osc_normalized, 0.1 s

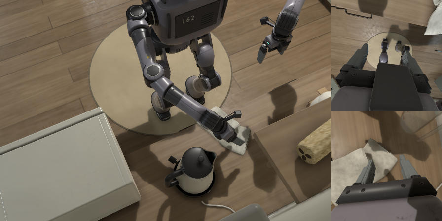R 670 -74 907, 29 56 -78, 94 -2 34, 65. L 458 184 1071, 0 0 -100, 0 -100 0, 94. Camera 979 -523 2121, -41 17 -90, 42 91 -2

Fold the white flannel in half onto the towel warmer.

[0.013, 0.137, 0.010, 0.161, -0.002, -0.097, -0.55, 0.000, 0.000, 0.000, 0.000, 0.000, 0.000, -1.00]
